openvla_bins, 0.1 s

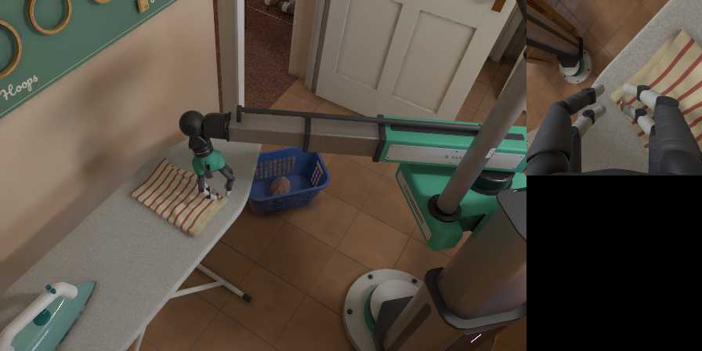R -133 47 1367, 25 77 58, -95 31 0, 26, tips 19 -21 147, 18 21 147, -18 21 147, -18 -21 147. Camera 2054, 3 -61 -79

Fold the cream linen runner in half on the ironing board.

128 129 129 127 127 134 46 128 130 127 128 126 127 128 125 127 128 131 128
